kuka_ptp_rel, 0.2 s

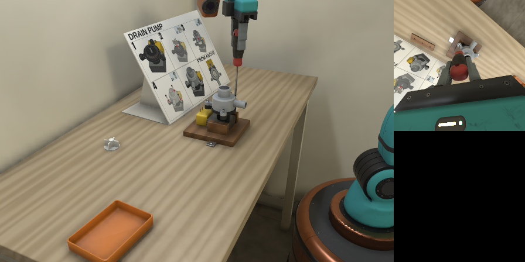R joints -3 -12 102 0 90 -23, 532 28 254, 0 1 -100, -45 89 0, 32. Camera 508 1040 526, 12 -87 -48, -99 -13 0

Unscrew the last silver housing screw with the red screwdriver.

PTP_REL {A1 0.02, A2 -0.01, A3 0.01, A4 -0.10, A5 -0.02, A6 -23.33}
GRIP(21.9)
